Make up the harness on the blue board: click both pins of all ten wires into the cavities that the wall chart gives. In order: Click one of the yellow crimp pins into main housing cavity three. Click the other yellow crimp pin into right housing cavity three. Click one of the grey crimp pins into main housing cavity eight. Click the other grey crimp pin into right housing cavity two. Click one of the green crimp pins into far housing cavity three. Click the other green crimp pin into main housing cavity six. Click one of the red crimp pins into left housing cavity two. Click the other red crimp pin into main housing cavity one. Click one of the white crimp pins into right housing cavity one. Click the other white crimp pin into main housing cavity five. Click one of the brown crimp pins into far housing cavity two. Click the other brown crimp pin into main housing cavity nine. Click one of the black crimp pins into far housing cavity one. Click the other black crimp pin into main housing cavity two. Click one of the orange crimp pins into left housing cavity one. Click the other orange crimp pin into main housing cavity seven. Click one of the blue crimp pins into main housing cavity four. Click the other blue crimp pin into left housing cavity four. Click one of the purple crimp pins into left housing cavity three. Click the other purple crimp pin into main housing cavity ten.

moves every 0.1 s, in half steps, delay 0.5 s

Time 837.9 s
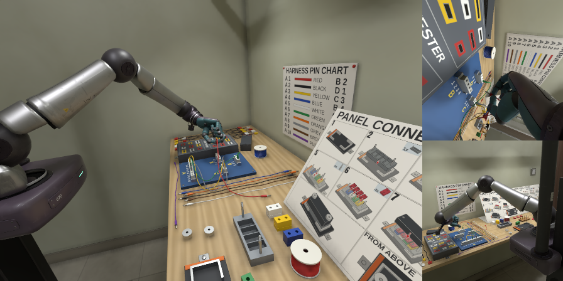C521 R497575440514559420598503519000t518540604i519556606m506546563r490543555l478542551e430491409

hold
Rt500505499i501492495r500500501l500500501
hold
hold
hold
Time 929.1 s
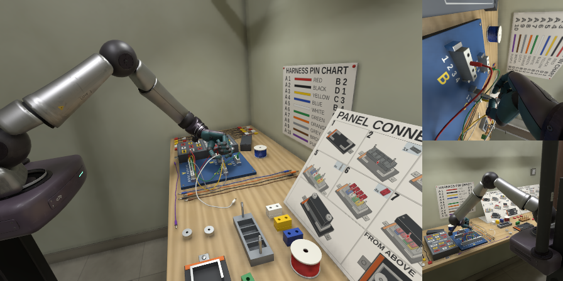C521 R502583420514562423598500518004t517533606i518562608m506543572r490541563l479540556e435486400

Rt501502500i501495499
Rt501504500i501495499
Ri501495498
Rt500505500
Rt501503498
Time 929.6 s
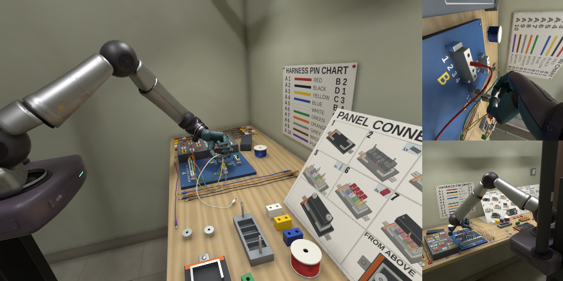C521 R502584420514562423598500518000t517537606i519554608m506544574r490540566l479539559e435486400

Rt502511493i502489492m500500497r500500498l500500498
Rt503517489i504483487r500500497
Rm500500497l501500497
Rt501511494i502489493m500500497r500500497l501501497
Rt501507496i502493495m500500497r500500497
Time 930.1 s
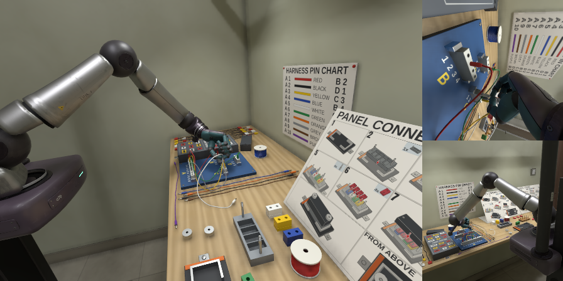C521 R502583420514562423598500518000t517539607i519551609m507544574r490540566l479539559e435486400

R499500498t501508496i502492495m500500497l500501498
R496506497m500500497r500500497l500500498
R496512497t502509495m500500497l500500498
R494518496t502511494i502490494m500500497r500501497l500501498
R494524496t502510495i502491495m500500497l500501498
